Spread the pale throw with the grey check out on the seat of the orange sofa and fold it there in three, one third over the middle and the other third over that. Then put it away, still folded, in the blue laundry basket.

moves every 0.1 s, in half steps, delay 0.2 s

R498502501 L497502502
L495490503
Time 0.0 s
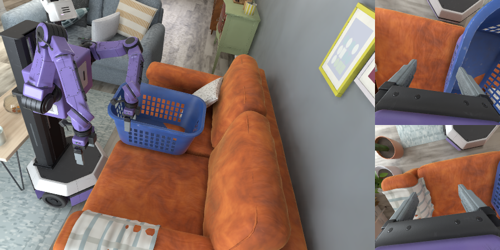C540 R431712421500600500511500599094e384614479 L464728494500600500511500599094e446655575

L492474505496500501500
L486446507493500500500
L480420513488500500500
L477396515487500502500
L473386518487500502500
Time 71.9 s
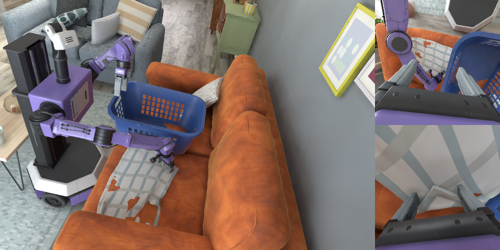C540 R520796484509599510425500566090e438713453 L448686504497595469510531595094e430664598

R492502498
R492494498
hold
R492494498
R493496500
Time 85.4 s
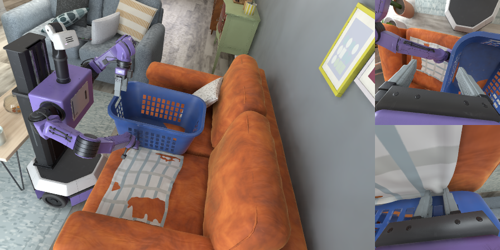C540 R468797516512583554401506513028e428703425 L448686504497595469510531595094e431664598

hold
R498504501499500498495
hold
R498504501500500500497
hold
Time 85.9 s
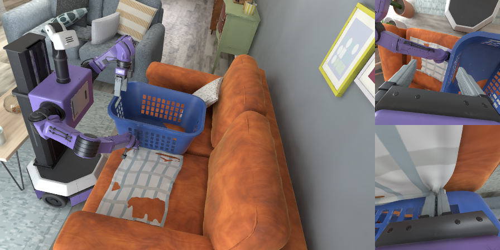C540 R468797516512584554401507513008e428703425 L448686504497595469510531595094e431664598

R497504502500500500497
hold
hold
hold
R495490489e494514487
R495476477e484508472
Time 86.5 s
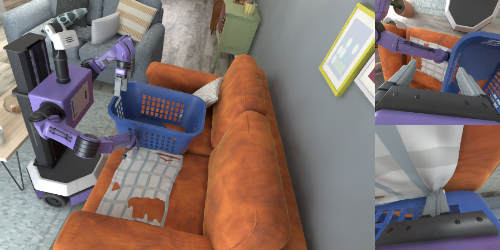C540 R468797516512583554401506513005e428703425 L448686504497595469510531595094e431664598

R493456459502500499500e469502453
R492444448503500501500e458500439
R489440436e448504431
R491444427
R490454418504498502500
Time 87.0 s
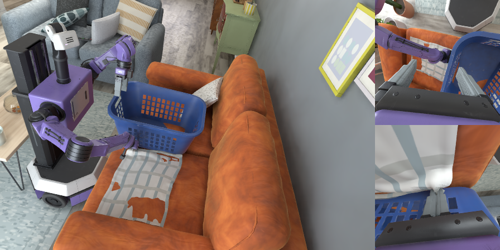C540 R468789509512583555401506513004e423701418 L448686504497595469510531594094e430664598

R490464411
R490474404504498502500
R488482401504498502500
R489490400
R488498401504500502500e437530462
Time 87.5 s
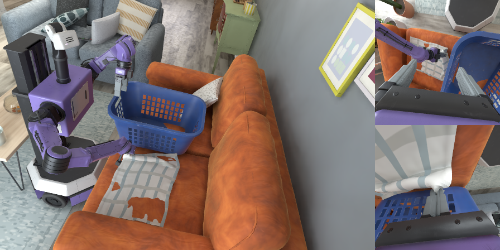C540 R466779490511582557401505512004e407702402 L448686504497595469510531594094e431664598

R487508403504500502500e445532471
R486518406504498502500e451530477
R484524410502498503500e464526485
R484528413502498503500
R480534422502500503500
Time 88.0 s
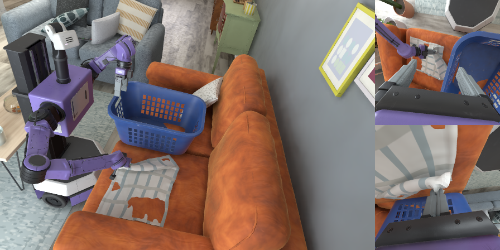C540 R463780468510580560401503512004e390708392 L448687504497595469510531594094e431664598

R480540432
R479542449
R480538463500500500500
R485524481
R490512492
